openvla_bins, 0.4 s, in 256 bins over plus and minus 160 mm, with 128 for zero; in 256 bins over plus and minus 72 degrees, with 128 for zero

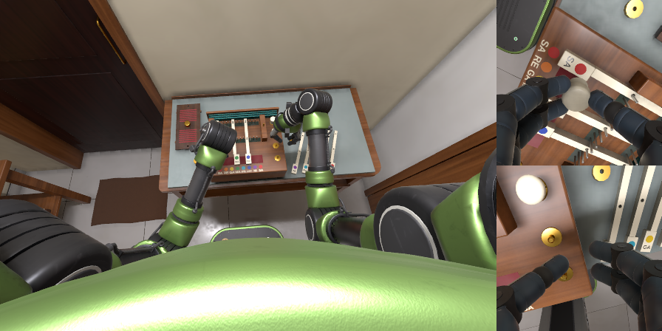R 141 -98 840, 10 37 93, 99 2 -11, 18, tips 0 -18 146, 12 17 147, -12 17 147. L -110 -50 808, 1 36 93, -49 -81 32, 15, tips 0 16 144, 12 -16 146, -12 -16 146. Base. Camera 918, 0 -36 -93

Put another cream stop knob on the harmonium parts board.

57 125 129 128 125 120 37 128 128 128 128 128 128 128 128 128 61 154 140 128 128 128 0 128 128 128 128 128 128 128 128 128 128 128 128
